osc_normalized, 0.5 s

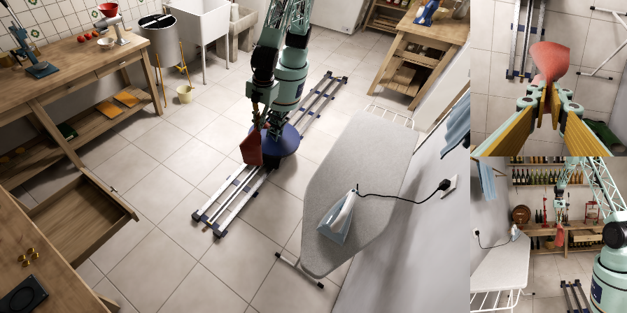R 220 -757 1069, 1 2 -100, 100 1 1, 8. Base. Camera 631 -1543 1864, -37 53 -76, 81 59 2

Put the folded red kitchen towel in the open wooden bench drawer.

[-0.541, -0.350, -0.379, 0.001, -0.002, -0.019, 0.95, 0.000, 0.000, 0.000]
